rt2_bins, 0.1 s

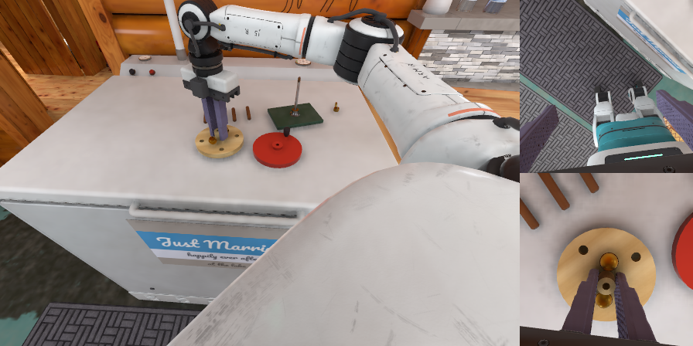R 549 -322 36, 0 0 -100, -97 -22 0, 21. L 367 65 411, 0 0 -100, 0 -100 0, 128. Base. Head -45 47. Camera 127 -56 398, 48 -48 -73, -71 -71 0

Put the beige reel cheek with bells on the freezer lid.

0 128 128 127 128 128 128 255 128 128 128 128 128 128 0 128 128 128 128 128
